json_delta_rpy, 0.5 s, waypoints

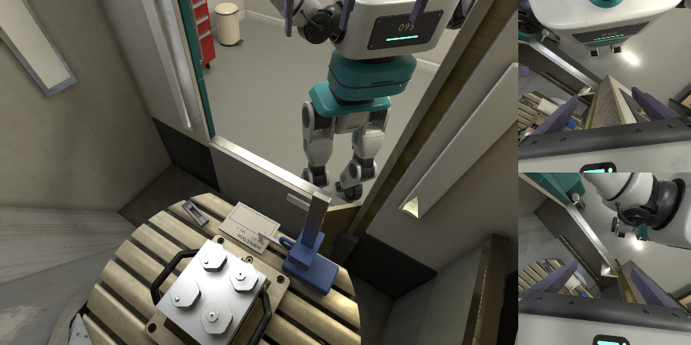R 219 -301 418, 0 0 -100, 0 100 0, 128. L 302 -37 458, 0 0 -100, 0 100 0, 128. Camera 865 -552 732, -60 9 -80, 18 98 -2

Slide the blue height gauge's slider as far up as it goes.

{"right": {"position": {"x": -0.2, "y": 0.0, "z": -52.7}}, "left": {"position": {"x": 0.0, "y": 0.2, "z": -53.0}, "rotation": {"roll": 0.0, "pitch": 0.1, "yaw": 0.0}}}
